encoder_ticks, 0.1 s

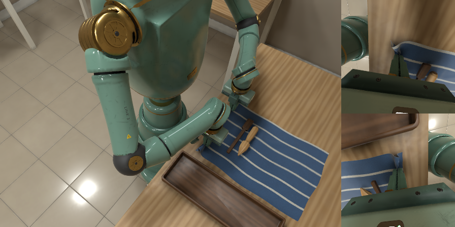R joints 39 32 -75 113 78 -110 20, 306 -113 21, 0 0 -100, -100 0 0, 2. L joints 29 24 -65 111 77 -122 20, 303 85 21, 0 0 -100, 100 -1 0, 2. Torso joints 447. Base. Camera 452 -533 878, -33 43 -84, 80 60 0
2488,2417,1190,3332,2938,792,2271,2,2380,2327,1310,3310,2920,655,2277,2,447,0,0,2048

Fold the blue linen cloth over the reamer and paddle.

2504,2419,1192,3343,2965,773,2286,3,2394,2329,1313,3321,2951,631,2298,3,448,0,0,2048
